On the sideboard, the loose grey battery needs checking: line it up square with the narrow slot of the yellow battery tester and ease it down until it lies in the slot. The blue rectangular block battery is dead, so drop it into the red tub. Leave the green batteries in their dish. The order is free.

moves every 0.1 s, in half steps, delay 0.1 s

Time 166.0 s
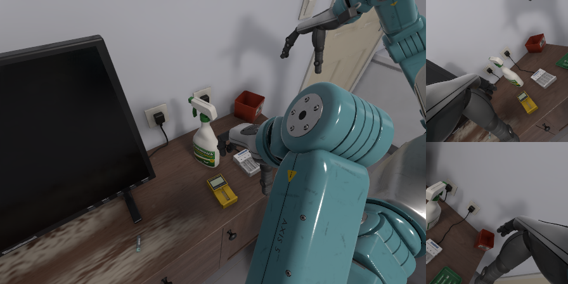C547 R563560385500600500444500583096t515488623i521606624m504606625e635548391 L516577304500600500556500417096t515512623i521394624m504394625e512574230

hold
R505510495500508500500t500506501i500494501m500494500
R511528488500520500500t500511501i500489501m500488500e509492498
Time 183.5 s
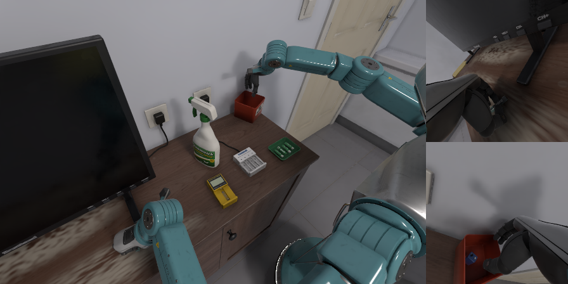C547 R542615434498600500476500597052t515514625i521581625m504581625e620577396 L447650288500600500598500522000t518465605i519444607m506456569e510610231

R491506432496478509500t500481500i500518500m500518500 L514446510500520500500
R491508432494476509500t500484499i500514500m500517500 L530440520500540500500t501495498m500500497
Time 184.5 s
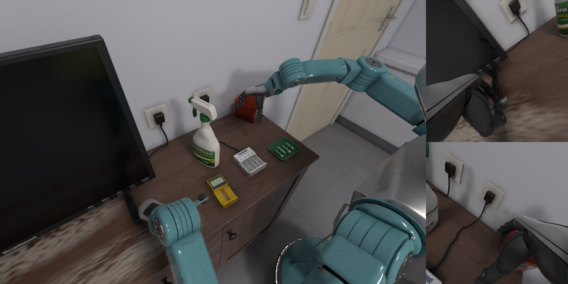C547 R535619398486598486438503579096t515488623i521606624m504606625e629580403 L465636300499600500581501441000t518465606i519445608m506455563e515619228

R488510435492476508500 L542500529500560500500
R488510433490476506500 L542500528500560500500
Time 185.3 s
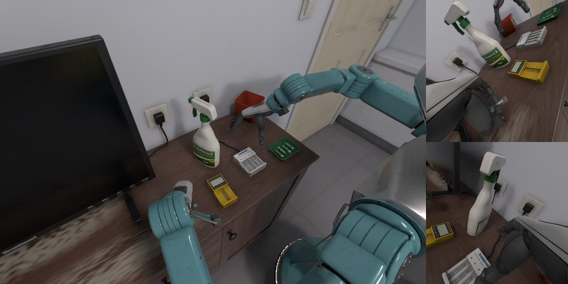C547 R530622369486594469415505553096t515488623i521606624m504606625e625586402 L483636312500600500506500400000t518465606i519445608m506455563e513616230

R488508435491476504500 L542502528500560500500
R488512435491476504500 L542504529501558498500
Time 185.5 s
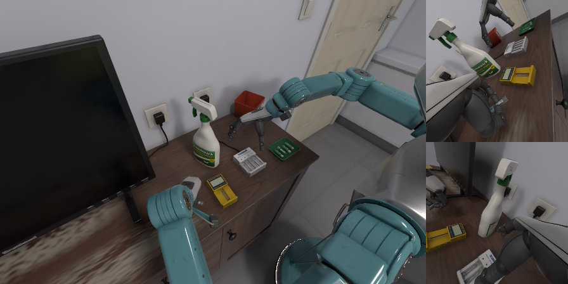C547 R529623362487593464411505545096t515488623i521606624m504606625e623588401 L487636315500600500484500401000t518465606i519445608m506455563e511613231

R486512436491478504500e478508482 L541502531501558498500
R482514435489480501500e477490477 L541502531500560500500
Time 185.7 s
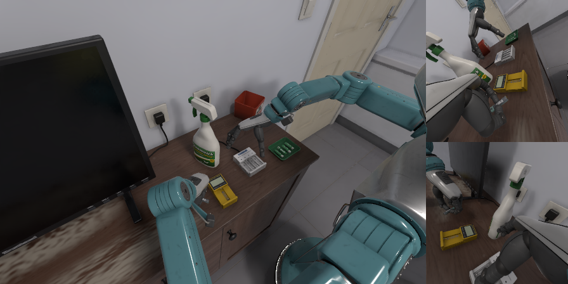C547 R527624355489591460407505537096t515488623i521606624m504606625e621590399 L492636318500600500464500407000t518465606i519445608m506455563e508607233

R479518439491482502500e474488475 L542502529500560500500
R477524445493484502500e472506472 L544504528500560500500
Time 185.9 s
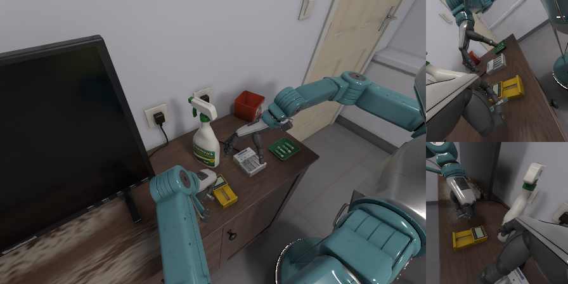C547 R525626348492590456405506530096t515488623i521606624m504606625e618589397 L496636321500600499444499417000t518464606i519445608m506455563e505597236

R473532454496488501500e471520470 L546508530501558498500
R471536461496494501500 L544514530502552499500
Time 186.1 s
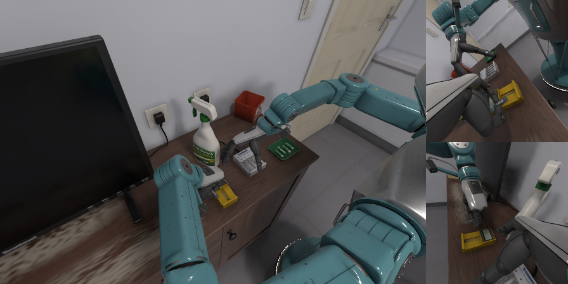C547 R523629342494589454403506524096t515488623i521606624m504606625e615589394 L501637324499600499428499431000t518464606i519445608m506455563e503583242

R474532473 L537522524502536499500
R481522485 L529524516500520500500
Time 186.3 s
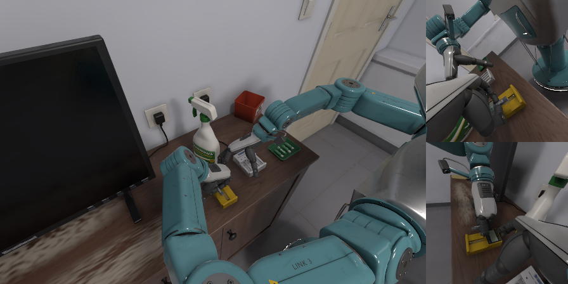C547 R520633339495588453403506522096t515488623i521606624m504606625e612592390 L505638327500600500417500445000t518464606i519445608m506455563e501576249

R489512493 L516518508500508500500
hold
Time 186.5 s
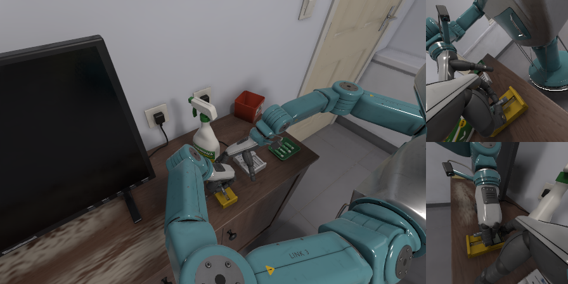C547 R518634337495588453403506522096t515488623i521606624m504606625e610593388 L508641329500600499414499449000t518464606i519445608m506455563e500574253

L501502502
hold
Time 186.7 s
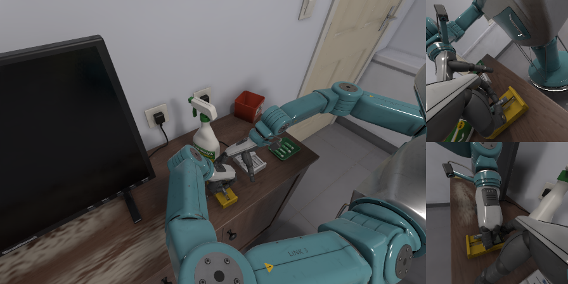C547 R518635337495588453403506523096t515488623i521606624m504606625e610594388 L508641329500600500414500450000t518464606i519445608m506455563e500574254

hold
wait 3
Lt502495499i501506497
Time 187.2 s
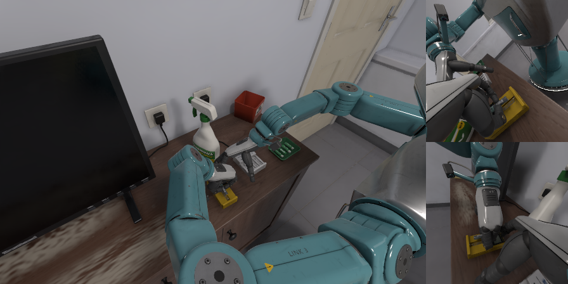C547 R518635337494588453403506523096t515488623i521606624m504606625e610594388 L508642329500600500414500449000t518464606i519445608m506455563e500574254

hold
hold
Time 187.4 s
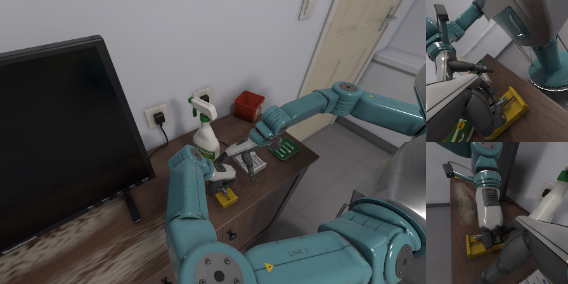C547 R518635337494588453403506523096t515488623i521606624m504606625e610594388 L508642329500600500414500449000t519465606i519445608m506455563e500574254

hold
hold
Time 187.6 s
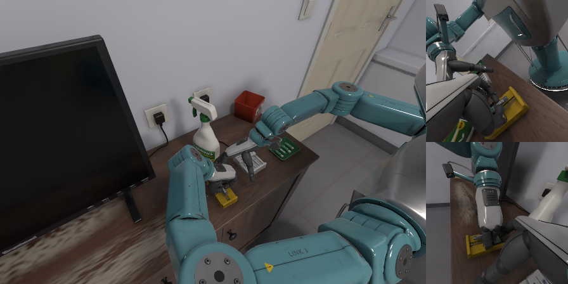C547 R518635337494588453403506523096t515488623i521606624m504606625e610594388 L508641329500600500414500449000t519465607i519445608m506455563e500574254

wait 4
R502506499500498500500 L499506502500498500500
R507514498 L499514502500496500500
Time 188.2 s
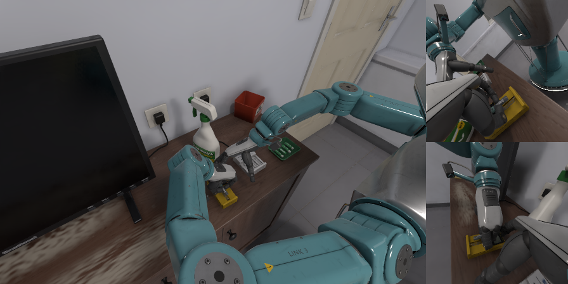C547 R518635337494588453403506523096t515488623i521606624m504606625e610594388 L508641329500600500414500449000t519465607i519445608m506455563e500574254

R504518499 L501516502500496500500
R502514501 L501512502
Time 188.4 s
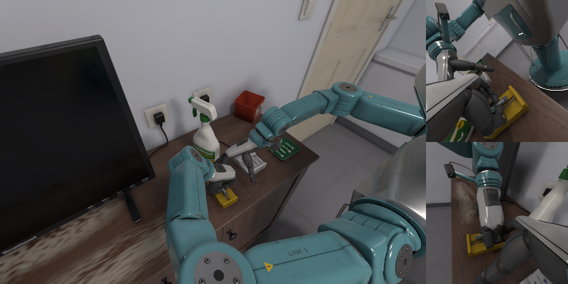C547 R519636337495588453403506522096t515488623i521606624m504606625e610595388 L508643329500600500414500448000t519465607i519445608m506455563e500574254

R500512500 L500510500
R501514498 L500510500
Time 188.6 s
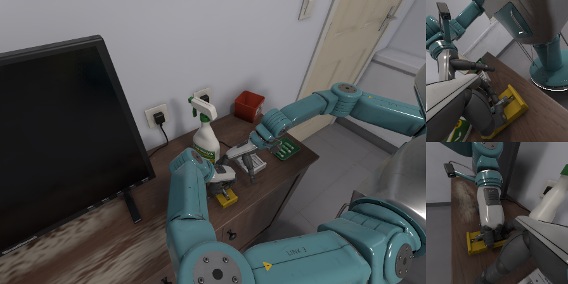C547 R519638337495588453403506522096t515488623i521606624m504606625e610595389 L509644330500600500415500447000t519465607i519445608m506455563e500575254

R499514498 L500510500
R500514500
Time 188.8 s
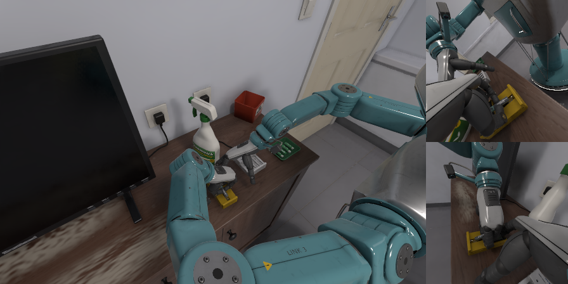C547 R519638337494588453403505522096t515488623i521606624m505606625e610596389 L509645330500600500415500447000t519465607i519445608m506455563e500575254

R500514500m498500501 L498506499
Rm498501501
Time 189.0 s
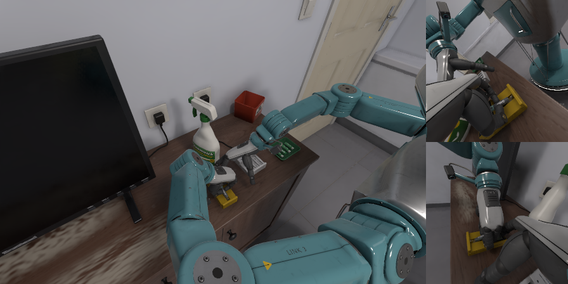C547 R519638337493588453403504522096t515488623i521606624m506606624e611596389 L509645330500600500415500447000t520465607i519445607m506455563e500575255

Rm497501501
hold
Rm496501501
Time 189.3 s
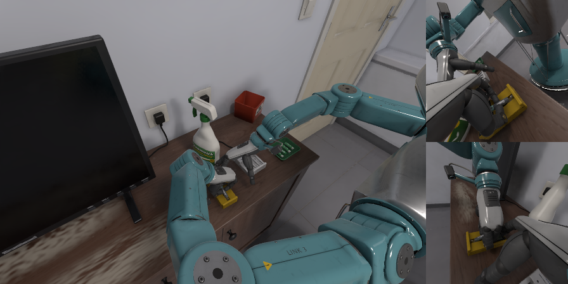C547 R519638337492588453403503522096t515488623i521606624m506606625e611596389 L509645329500600500415500447000t520465606i520445607m506455563e500575254

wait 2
L501504498t500494497i501506496
Rm496502501 L502504494t500492496i501508495
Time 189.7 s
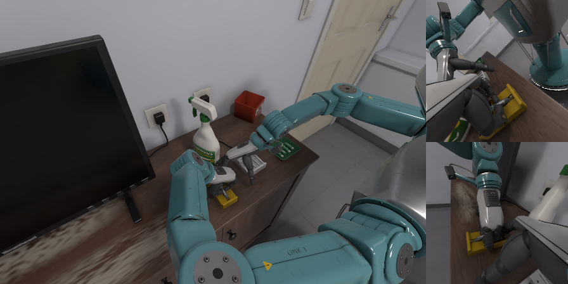C547 R518638337492588453402503522096t515488623i521606624m505606625e611596389 L509645329500600500415500447000t520465606i520445607m506455563e500575254

L503504490t500491496
L503504490
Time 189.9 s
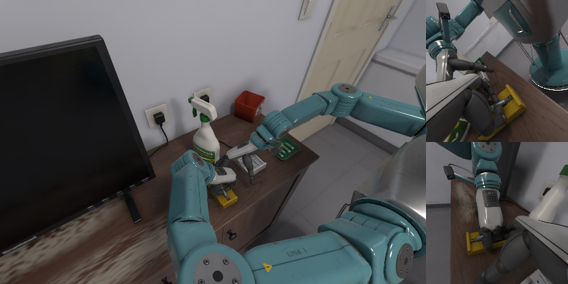C547 R518638337492588453402503522096t515488623i521606624m505606625e611596389 L509645329500600500415500447000t519464606i519445607m506455563e500575254

Rm496502501 L504504491
L504504491
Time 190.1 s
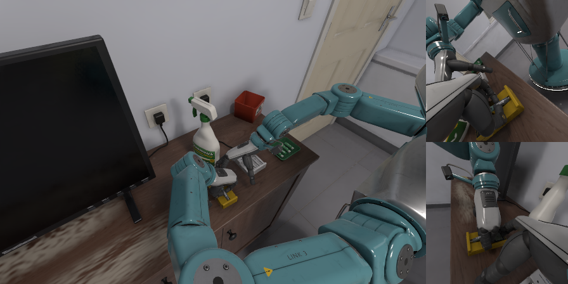C547 R518638337492588453402503522096t515488623i521606624m505606625e611596389 L510646328500600500415500447000t519464606i519445607m506455563e500576253

Rm495503501 L504504493
hold
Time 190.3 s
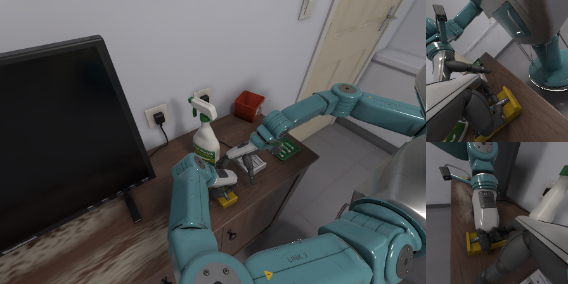C547 R518638337492588453402503522096t515488623i521606624m505605626e611596389 L510646327500600500415500447000t518464606i519445607m506455563e500577252

L501506498
Rm496503500 L501508498
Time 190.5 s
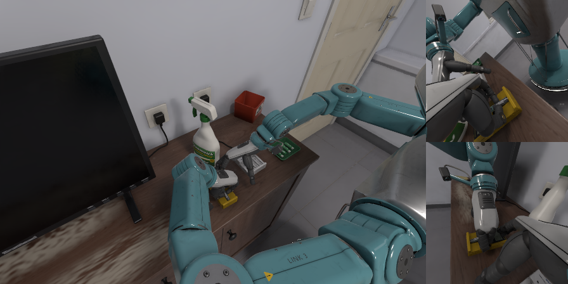C547 R518638337492588453402503522096t515488623i521606624m504605626e611596389 L510646327500600500415500447000t518464606i519445607m506455563e500577251

hold
L498506499
Rm496504499 L498508501
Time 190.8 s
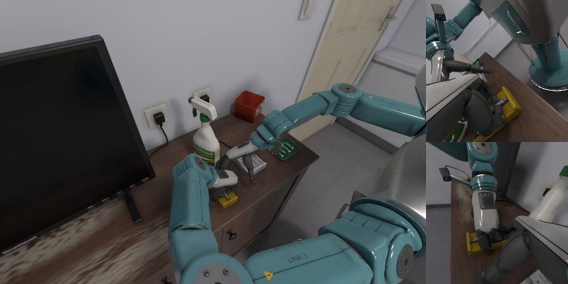C547 R519638337492588453402503522096t515488623i521606624m504606626e611596389 L510646327500600500415500447000t518464606i519445607m506455563e500577251

hold
L498506501
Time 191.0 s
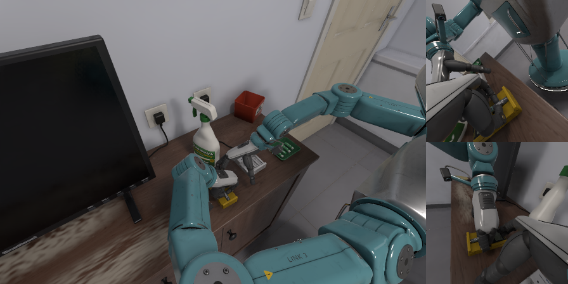C547 R519638337492588453402503522096t515488623i521606624m504606626e611596389 L510646327500600500415500448000t518464606i519445607m506455563e500577252

hold
hold
hold
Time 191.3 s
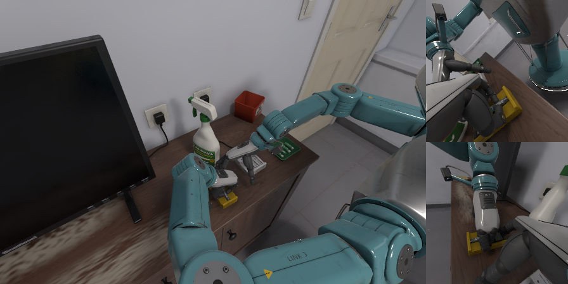C547 R519638337492588453402503522096t515488623i521606624m504606625e611596389 L510646327500600500415500448000t518464606i519445607m506455563e500577252

Lt501496499i501504498
L500504500t500501500i500501500
Li500499500
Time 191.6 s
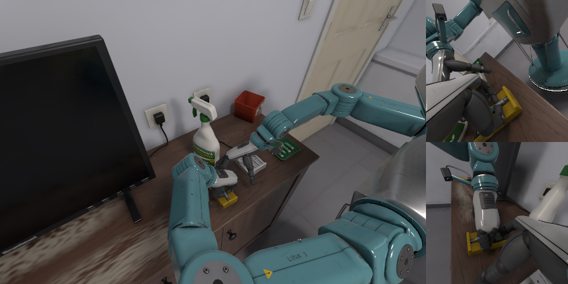C547 R519638337492588453402503522096t515488623i521606624m504606625e611596389 L510646327500600500415500448000t518464606i519445607m506455563e500577252

L500502500t500501500i500498500
L498498499t500502500i499497500
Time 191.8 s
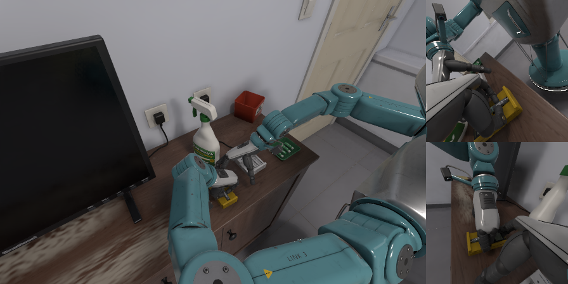C547 R519638337492588453402503522096t515488623i521606624m504606625e611596389 L510646327500600500415500448001t518466606i519445607m506455563e500577252

L498492501t500503501i499497500
L497486503t500503500i499497500
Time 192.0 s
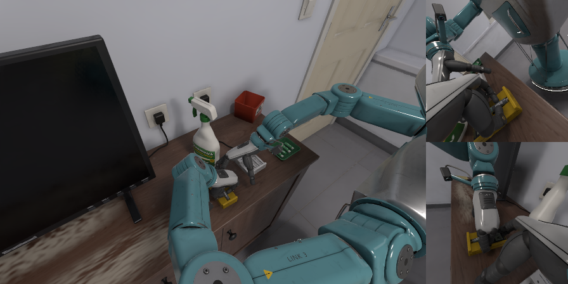C547 R519638337492588453402503522096t515488623i521606624m504606625e611596389 L510646327500600500415500448002t518466606i519443607m506455563e500577252

L495486503t500501500i500496500m500501505
L496492501m500500506
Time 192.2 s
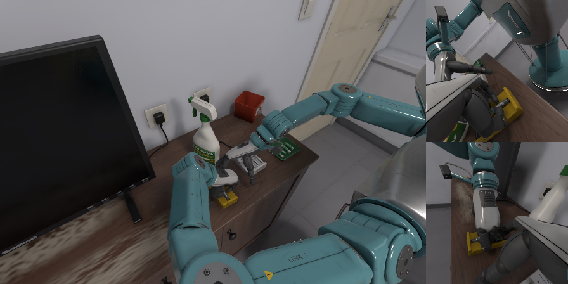C547 R519638337492588453402503522096t515488623i521606624m504606625e611596389 L510645327500600500415500447005t518468607i518441607m506455563e500576252

L498498501m500500506
Lm500500506
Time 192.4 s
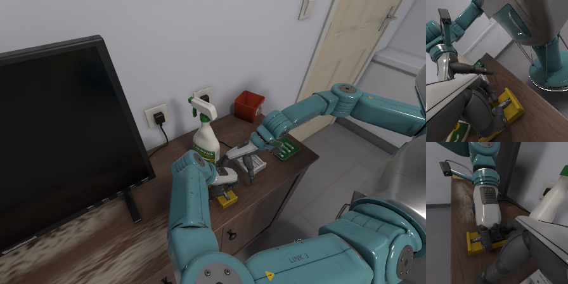C547 R519638337492588453402503522096t515488623i521606624m504606625e611596389 L510644327500600500415500448006t518469606i518439607m506456567e500576251

Rm496504500 Lm500501505
hold
